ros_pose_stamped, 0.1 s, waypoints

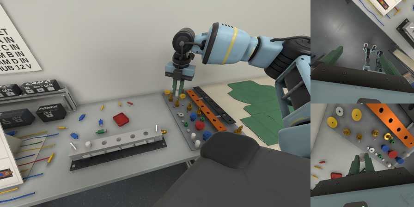R 475 -425 134, 0 -1 -100, -90 -43 1, 16. L 399 290 291, 0 0 -100, 0 -100 0, 110. Base. Head -40 40. Camera 189 -54 441, 59 -49 -64, -64 -77 0
right_pose: {position: {x: 0.4752, y: -0.4247, z: 0.1336}, orientation: {x: 0.845, y: -0.535, z: 0.003, w: 0.005}}
right_gripper: {position: 0.0158}
left_pose: {position: {x: 0.3993, y: 0.2903, z: 0.2914}, orientation: {x: 1.000, y: 0.001, z: 0.000, w: 0.000}}
left_gripper: {position: 0.1100}
base: {forward: 0.0000, left: 0.0000, turn_left: 0.000}
head: {pan: -0.696, tilt: 0.698}

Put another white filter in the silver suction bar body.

right_pose: {position: {x: 0.4789, y: -0.3225, z: 0.1390}, orientation: {x: 0.849, y: -0.528, z: -0.001, w: 0.000}}
right_gripper: {position: 0.0088}
left_pose: {position: {x: 0.3994, y: 0.2892, z: 0.2915}, orientation: {x: 1.000, y: 0.001, z: 0.000, w: 0.000}}
base: {forward: 0.0000, left: 0.0001, turn_left: 0.000}
head: {pan: -0.688, tilt: 0.699}
